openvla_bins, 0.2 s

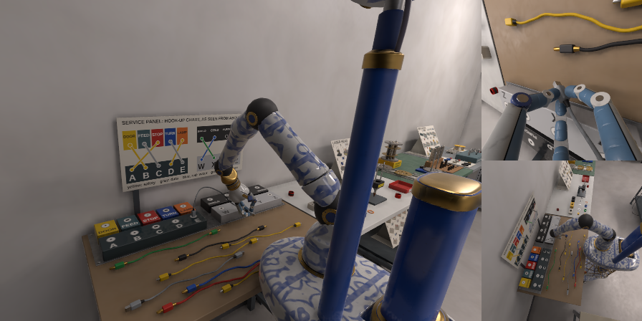R 34 221 1129, 40 78 48, -91 41 11, 10, tips 0 -11 145, 14 6 147, -12 5 146. Base. Camera 611, 6 -95 -30

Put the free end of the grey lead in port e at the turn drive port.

91 112 126 113 105 148 1 128 128 128 128 128 128 128 128 128 128 128 128
